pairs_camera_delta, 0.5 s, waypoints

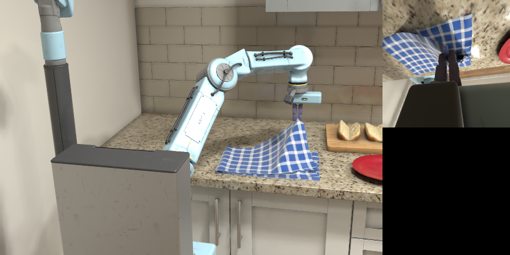R 355 -34 1621, 4 95 31, 96 4 -27, 5. Base. Camera 1541, -3 -95 -32

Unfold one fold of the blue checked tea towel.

position x=-85 y=-81 z=-2 rotation rx=-0.6 ry=+0.2 rz=-1.5 grip=-5 | base forward=+0 left=+0 turn_left=+0.0
